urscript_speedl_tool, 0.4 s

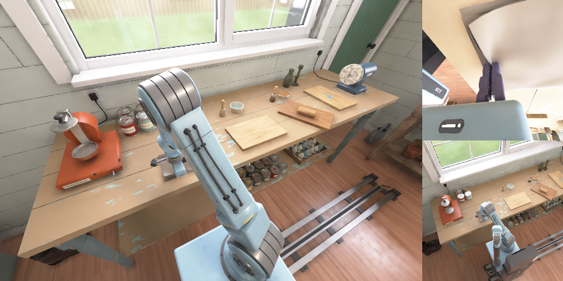R -153 626 430, 2 100 -4, -43 5 90, 2. Base. Camera 1526, 0 70 71, 100 0 0

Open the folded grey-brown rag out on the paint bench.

speedl(in_tool([0.001, 0.017, -0.047, -0.02, 0.00, 0.00]), a=5)
rq_move(255)
set_base([0.000, 0.000, 0.000])
